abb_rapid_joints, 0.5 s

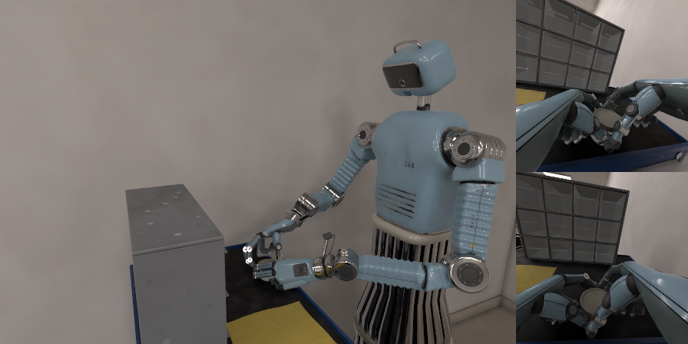R joints 7 32 -29 117 2 -57 76, 497 -111 45, 14 50 -85, 96 -27 -1, 79, tips 16 37 128, 25 134 128, 7 132 128, -9 63 69, -21 61 61. L joints 13 16 -36 92 -152 22 -128, 493 -91 23, -6 -81 -58, -99 12 -6, 56, tips 16 -55 128, 25 -129 128, 7 -126 127, -10 -64 58, -22 -63 51. Torso joints 575. Camera 892 734 564, -39 -89 -23, -92 40 0
T_ROB_R: MoveAbsJ [7.1,32.3,-28.5,116.8,2.2,-56.8,76.1], vmax, fine, tool0;
T_ROB_R: g_MoveTo 79.3;
T_ROB_R: Set_thumb [16.3,37.0,127.8];
T_ROB_R: Set_index [25.2,133.7,127.7];
T_ROB_R: Set_middle [6.8,131.9,127.6];
T_ROB_R: Set_ring [-9.3,62.8,69.3];
T_ROB_R: Set_little [-20.6,60.7,60.7];
T_ROB_L: MoveAbsJ [12.9,16.4,-36.3,92.3,-152.1,22.3,-128.3], vmax, fine, tool0;
T_ROB_L: g_MoveTo 55.8;
T_ROB_L: Set_thumb [16.2,-55.0,128.4];
T_ROB_L: Set_index [25.1,-128.5,127.8];
T_ROB_L: Set_middle [6.6,-126.1,127.3];
T_ROB_L: Set_ring [-9.8,-63.5,58.1];
T_ROB_L: Set_little [-22.0,-62.8,50.9];
Set_torso [574.9];

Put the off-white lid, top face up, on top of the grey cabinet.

T_ROB_R: MoveAbsJ [7.1,32.4,-28.5,116.8,2.4,-56.7,76.0], vmax, fine, tool0;
T_ROB_R: g_MoveTo 77.2;
T_ROB_R: Set_thumb [16.4,36.1,127.5];
T_ROB_R: Set_index [25.1,130.8,127.7];
T_ROB_R: Set_middle [6.8,129.4,127.6];
T_ROB_R: Set_ring [-9.2,62.7,67.3];
T_ROB_R: Set_little [-20.4,60.4,59.5];
T_ROB_L: MoveAbsJ [13.1,16.3,-36.4,92.1,-152.0,22.5,-128.4], vmax, fine, tool0;
T_ROB_L: g_MoveTo 40.9;
T_ROB_L: Set_thumb [17.1,-69.3,127.8];
T_ROB_L: Set_index [24.0,-113.7,127.2];
T_ROB_L: Set_middle [6.4,-113.9,125.5];
T_ROB_L: Set_ring [-10.2,-64.1,58.1];
T_ROB_L: Set_little [-21.3,-62.7,50.5];
